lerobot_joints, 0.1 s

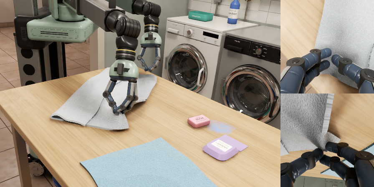R joints 58 87 268 -16 -66 -43, 409 -863 53, -2 -44 -90, 98 -18 7, 0, tips 0 -15 143, 12 5 144, -12 -7 143. L joints -52 87 264 16 -65 45, 480 -483 58, 4 -46 -89, -100 4 -7, 0, tips 0 15 145, 12 -1 146, -12 -2 147. Torso joints 627. Camera 508 -1603 452, -5 91 -42, 100 8 5
{"right_j1.pos": 58.1, "right_j2.pos": 87.2, "right_j3.pos": 268.3, "right_j4.pos": -15.9, "right_j5.pos": -65.7, "right_j6.pos": -43.0, "right_grip.pos": 0, "right_thumb_x.pos": 0.0, "right_thumb_y.pos": -15.0, "right_thumb_z.pos": 143.1, "right_index_x.pos": 11.5, "right_index_y.pos": 4.8, "right_index_z.pos": 144.2, "right_middle_x.pos": -11.5, "right_middle_y.pos": -6.9, "right_middle_z.pos": 143.2, "left_j1.pos": -52.1, "left_j2.pos": 87.4, "left_j3.pos": 264.5, "left_j4.pos": 15.8, "left_j5.pos": -64.7, "left_j6.pos": 45.1, "left_grip.pos": 0, "left_thumb_x.pos": 0.0, "left_thumb_y.pos": 15.4, "left_thumb_z.pos": 145.4, "left_index_x.pos": 11.5, "left_index_y.pos": -0.9, "left_index_z.pos": 146.5, "left_middle_x.pos": -11.5, "left_middle_y.pos": -2.2, "left_middle_z.pos": 146.5, "t1.pos": 627.4}

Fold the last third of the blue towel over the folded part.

{"right_j1.pos": 58.1, "right_j2.pos": 87.2, "right_j3.pos": 268.4, "right_j4.pos": -15.9, "right_j5.pos": -65.7, "right_j6.pos": -43.0, "right_grip.pos": 0, "right_thumb_x.pos": 0.0, "right_thumb_y.pos": -13.3, "right_thumb_z.pos": 142.3, "right_index_x.pos": 11.5, "right_index_y.pos": 3.6, "right_index_z.pos": 143.6, "right_middle_x.pos": -11.5, "right_middle_y.pos": -7.9, "right_middle_z.pos": 142.6, "left_j1.pos": -52.1, "left_j2.pos": 87.3, "left_j3.pos": 264.7, "left_j4.pos": 15.8, "left_j5.pos": -64.6, "left_j6.pos": 45.1, "left_grip.pos": 0, "left_thumb_x.pos": 0.0, "left_thumb_y.pos": 10.2, "left_thumb_z.pos": 145.5, "left_index_x.pos": 11.5, "left_index_y.pos": -3.7, "left_index_z.pos": 146.5, "left_middle_x.pos": -11.5, "left_middle_y.pos": -4.0, "left_middle_z.pos": 146.6, "t1.pos": 627.3}
